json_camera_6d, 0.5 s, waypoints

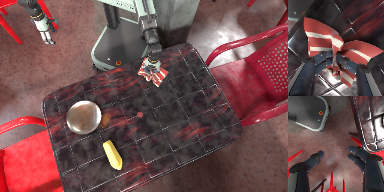R -485 -317 1067, 0 34 94, 8 94 -33, 60, tips 0 -39 146, 12 38 147, -12 38 147. L 45 -152 1250, -4 33 94, 95 31 -7, 2, tips 0 8 141, 12 -11 144, -12 -12 144. Camera 1860, 0 -34 -94
{"right": {"position": [-0.485, -0.317, 1.067], "rotation": [0.997, -0.071, 0.030, 0.077, 0.939, -0.334], "gripper": 0.060, "thumb": [0.000, -0.039, 0.146], "index": [0.012, 0.038, 0.147], "middle": [-0.012, 0.038, 0.147]}, "left": {"position": [0.045, -0.152, 1.250], "rotation": [0.315, -0.891, 0.326, 0.948, 0.310, -0.067], "gripper": 0.002, "thumb": [0.000, 0.008, 0.141], "index": [0.012, -0.011, 0.144], "middle": [-0.012, -0.012, 0.144]}}

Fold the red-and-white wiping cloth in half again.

{"right": {"position": [-0.485, -0.316, 1.067], "rotation": [0.997, -0.071, 0.031, 0.077, 0.940, -0.333], "gripper": 0.061, "thumb": [0.000, -0.039, 0.146], "index": [0.012, 0.039, 0.147], "middle": [-0.012, 0.039, 0.147]}, "left": {"position": [0.046, -0.151, 1.254], "rotation": [0.315, -0.891, 0.327, 0.948, 0.310, -0.067], "gripper": 0.000, "thumb": [0.000, -0.004, 0.136], "index": [0.012, 0.000, 0.140], "middle": [-0.012, 0.000, 0.140]}}
